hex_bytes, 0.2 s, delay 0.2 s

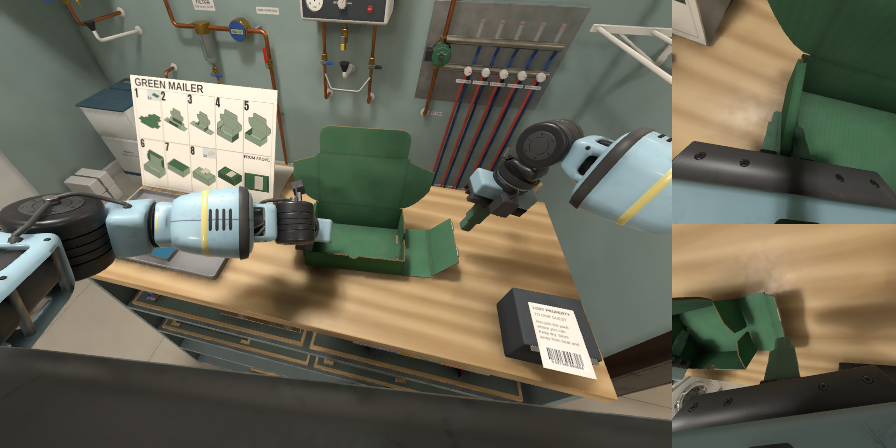R 280 441 389, -26 96 4, 96 26 -12, 0. L -58 530 439, 7 82 57, 99 0 -12, 9. Base. Head 6 49. Camera 1415, 0 75 66, 100 0 0

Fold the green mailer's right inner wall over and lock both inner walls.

7FC87D9249E77F57FBFEF800800800800800800F54800800800800800
